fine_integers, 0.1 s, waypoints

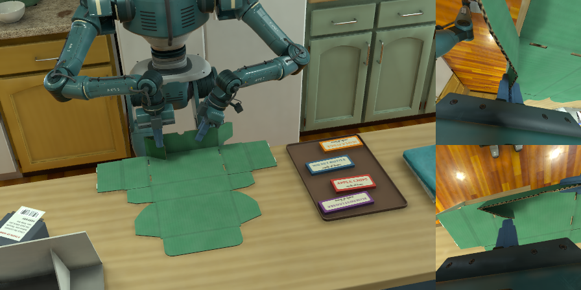R 439 -86 938, 3 2 -100, -1 100 2, 0. L 394 42 909, 5 -50 -86, 100 1 5, 2. Base. Camera 1850 -114 1938, -80 12 -59, 18 98 -4
43939,-8634,93839,-135,31081,256,0,39399,4248,90934,19131,19021,-4626,248,0,0,0

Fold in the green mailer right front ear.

53947,-18529,95369,-197,30071,5394,0,39696,4321,94520,19227,19548,-5452,25,15,-29,-4
